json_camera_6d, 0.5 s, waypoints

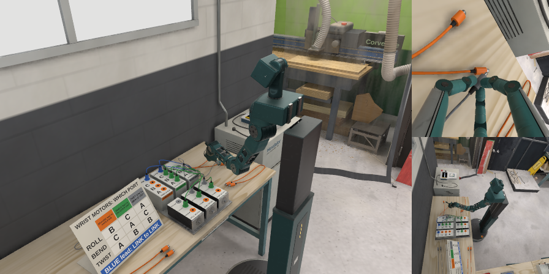R 88 162 2172, 43 41 80, 89 -7 -44, 10, tips 0 -16 152, 8 5 149, -13 8 152. Base. Camera 1252, -2 -88 -48
{"arm": {"position": [0.088, 0.162, 2.172], "rotation": [0.131, -0.907, 0.399, 0.894, -0.066, -0.443], "gripper": 0.010, "thumb": [0.000, -0.016, 0.152], "index": [0.008, 0.005, 0.149], "middle": [-0.013, 0.008, 0.152]}, "base": [0.000, 0.000, 0.000]}

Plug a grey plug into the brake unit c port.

{"arm": {"position": [-0.054, 0.112, 2.121], "rotation": [0.412, -0.570, 0.711, 0.911, 0.243, -0.333], "gripper": 0.000, "thumb": [0.000, -0.011, 0.150], "index": [0.008, 0.005, 0.149], "middle": [-0.009, 0.004, 0.150]}, "base": [0.000, 0.000, 0.000]}
